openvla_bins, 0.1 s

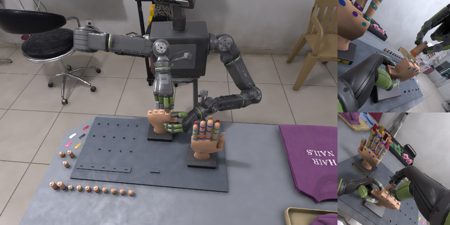R -1 -31 891, 3 72 70, 6 69 -72, 12, tips 15 34 124, 24 60 125, 5 61 125, -10 43 56, -22 42 51. L -7 43 987, -98 4 21, 11 -74 66, 26, tips 15 -26 124, 24 -67 125, 6 -67 125, -11 -43 56, -22 -41 51. Base. Camera 871, -4 -66 -75

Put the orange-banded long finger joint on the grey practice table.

111 132 124 130 133 134 0 128 128 128 128 128 128 128 128 128 128 128 128 128 128 128 128 128 128 128 128 128 102 128 133 128 128 123 128 128 123 128 128 129 129 128 128 130 128 128 128
